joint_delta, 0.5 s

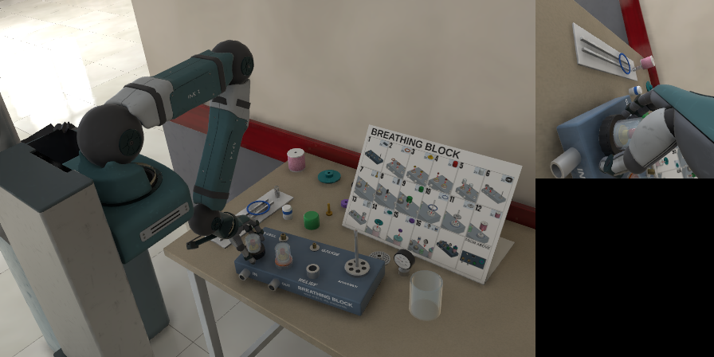R joints -5 82 132 -80 -34, 369 22 71, 24 -31 -92, 85 52 4, 66, tips 15 7 125, 21 88 125, 4 88 125. Torso joints 904. Base. Camera -354 -816 996, 58 61 -54, 66 -74 -12

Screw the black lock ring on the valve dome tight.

R497501500495495495t500505500i500497500m500497500
